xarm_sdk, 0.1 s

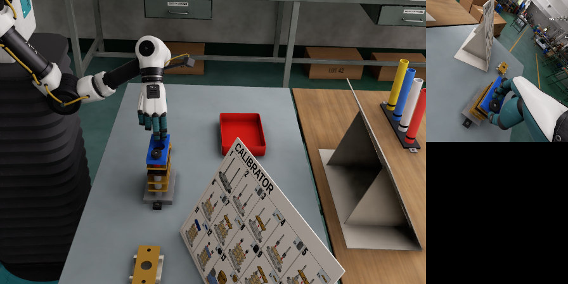R 455 -300 965, 0 0 -100, 2 -100 0, 31, tips 15 23 124, 24 68 125, 6 70 125, -10 41 66, -21 39 59. Base. Camera 498 -1347 1683, 8 81 -58, 100 -8 3
arm.set_servo_cartesian([455.0, -299.9, 964.9, 180.0, -0.1, 1.0])
arm.set_gripper_position(275)
arm.move_thumb(15.4, 23.0, 124.2)
arm.move_index(23.7, 67.9, 125.4)
arm.move_middle(6.1, 70.2, 124.9)
arm.move_ring(-9.8, 40.6, 65.7)
arm.move_little(-21.1, 39.0, 59.3)
base.move(0.0, 0.0, 0.0)

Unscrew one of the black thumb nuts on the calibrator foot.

arm.set_gripper_position(212)
arm.move_thumb(15.4, 27.0, 124.2)
arm.move_index(23.7, 62.9, 125.4)
arm.move_middle(6.1, 66.2, 124.9)
arm.move_ring(-9.9, 40.4, 65.0)
arm.move_little(-20.9, 38.9, 59.4)
